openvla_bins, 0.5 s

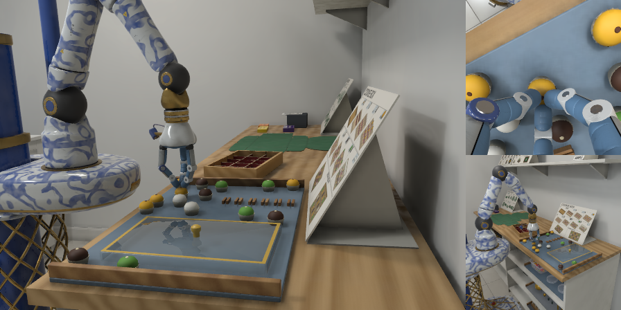R -129 65 1026, 4 98 19, 93 -11 34, 5, tips 0 -11 147, 8 5 147, -9 5 147. Base. Camera 307, -4 -98 -19

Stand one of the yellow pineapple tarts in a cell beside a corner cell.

129 131 128 128 128 128 77 128 119 128 136 132 128 120 132 128 128 128 128
